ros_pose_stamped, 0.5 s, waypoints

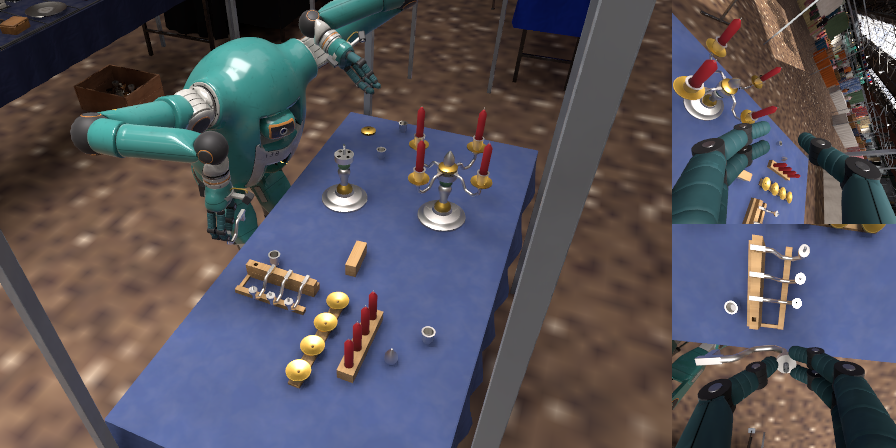R 400 -417 983, -1 -1 -100, 48 -88 0, 11, tips 0 -15 145, 12 13 146, -12 13 146. L 435 78 1185, 90 0 -43, 38 -49 79, 30, tips 0 24 145, 12 -23 147, -12 -23 146. Base. Camera 1281 -974 1883, -51 55 -66, 74 67 -2
right_pose: {position: {x: 0.4005, y: -0.4166, z: 0.9833}, orientation: {x: 0.969, y: 0.246, z: -0.004, w: 0.002}}
right_gripper: {position: 0.0108}
right_thumb: {thumb_x: 0.0000, thumb_y: -0.0146, thumb_z: 0.1446}
right_index: {index_x: 0.0115, index_y: 0.0131, index_z: 0.1460}
right_middle: {middle_x: -0.0115, middle_y: 0.0134, middle_z: 0.1461}
left_pose: {position: {x: 0.4347, y: 0.0783, z: 1.1850}, orientation: {x: 0.730, y: 0.428, z: 0.461, w: 0.268}}
left_gripper: {position: 0.0300}
left_thumb: {thumb_x: 0.0000, thumb_y: 0.0241, thumb_z: 0.1453}
left_index: {index_x: 0.0115, index_y: -0.0229, index_z: 0.1467}
left_middle: {middle_x: -0.0115, middle_y: -0.0230, middle_z: 0.1461}
base: {forward: 0.0000, left: 0.0000, turn_left: 0.000}

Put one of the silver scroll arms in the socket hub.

right_pose: {position: {x: 0.3961, y: -0.4163, z: 0.9854}, orientation: {x: 0.970, y: 0.241, z: -0.001, w: 0.002}}
right_gripper: {position: 0.0000}
right_thumb: {thumb_x: 0.0000, thumb_y: 0.0076, thumb_z: 0.1331}
right_index: {index_x: 0.0115, index_y: -0.0051, index_z: 0.1383}
right_middle: {middle_x: -0.0115, middle_y: -0.0043, middle_z: 0.1385}
left_pose: {position: {x: 0.4292, y: 0.0785, z: 1.1872}, orientation: {x: 0.729, y: 0.427, z: 0.463, w: 0.269}}
left_gripper: {position: 0.0305}
left_thumb: {thumb_x: 0.0000, thumb_y: 0.0244, thumb_z: 0.1453}
left_index: {index_x: 0.0115, index_y: -0.0233, index_z: 0.1461}
left_middle: {middle_x: -0.0115, middle_y: -0.0233, middle_z: 0.1462}
base: {forward: -0.1153, left: -0.0049, turn_left: 0.171}
